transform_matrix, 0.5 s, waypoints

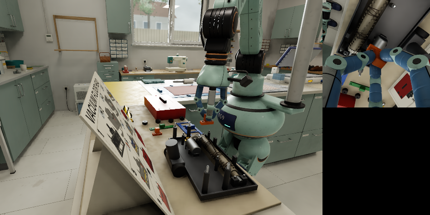R 400 293 165, 1 1 -100, 100 -5 1, 10, tips 0 -10 146, 13 7 146, -12 5 146. Base. Camera 690 705 353, -30 -90 -33, -95 31 2
matrix: 0.048 0.999 0.010 0.400 0.999 -0.048 0.011 0.293 0.011 0.009 -1.000 0.165; gripper: 0.010; thumb: 0.000 -0.010 0.146; index: 0.013 0.007 0.146; middle: -0.012 0.005 0.146
base: 0.000 0.000 0.000

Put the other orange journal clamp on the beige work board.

matrix: 0.063 0.998 0.005 0.424 0.998 -0.063 0.005 0.152 0.005 0.004 -1.000 0.134; gripper: 0.000; thumb: 0.000 -0.004 0.142; index: 0.001 0.002 0.140; middle: 0.001 0.000 0.139
